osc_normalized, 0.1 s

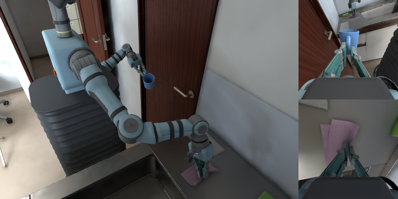R 318 -648 30, 5 -33 -94, 13 -94 33, 2. L 410 5 132, 2 -94 -34, -96 7 -26, 10. Camera -91 -896 745, 40 67 -62, 86 -51 0

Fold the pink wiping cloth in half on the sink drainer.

[0.005, -0.002, -0.001, -0.011, 0.004, 0.010, 1.00, 0.000, 0.000, 0.000, 0.000, 0.000, 0.000, 1.00]
